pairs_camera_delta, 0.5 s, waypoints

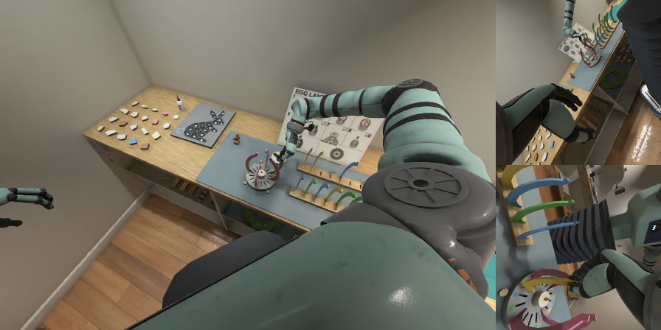R 132 -29 671, -42 54 73, -9 77 -63, 1, tips 13 30 105, 18 42 105, 4 46 105. L -497 111 380, 1 56 83, -71 59 -39, 46, tips 12 -10 104, 18 -69 106, 3 -69 106. Base. Head -25 55. Camera 710, 0 -57 -82

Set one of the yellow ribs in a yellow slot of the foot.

R: position x=-10 y=+3 z=+2 rotation rx=-3.4 ry=+4.3 rz=+6.1 grip=-1 thumb thumb_x=+2 thumb_y=+6 thumb_z=-2 index index_x=+0 index_y=-2 index_z=+0 middle middle_x=+0 middle_y=+0 middle_z=+0 | L: position x=+1 y=+0 z=+0 grip=+1 thumb thumb_x=+0 thumb_y=+0 thumb_z=+0 index index_x=+0 index_y=+0 index_z=+0 middle middle_x=+0 middle_y=+0 middle_z=+0 | base forward=+0 left=+0 turn_left=+0.0
